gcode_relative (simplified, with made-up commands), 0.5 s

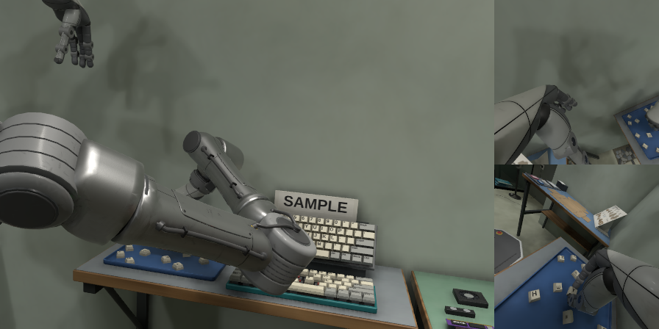R 595 -289 40, 0 0 -100, 6 100 0, 4, tips 16 36 134, 17 65 135, 7 48 76, -11 44 67. L 584 -67 441, 0 0 -100, -100 0 0, 104, tips 9 10 133, 25 -112 135, 6 -113 135, -11 -113 131. Base. Camera -398 -496 407, 98 4 -17, 5 -100 6

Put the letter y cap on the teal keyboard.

T1 G91 G1 X-21.0 Y-67.0 Z24.6 A0.0 B0.1 C-22.8 S1.6
T2 G91 G1 X-0.3 Y-0.2 Z0.1
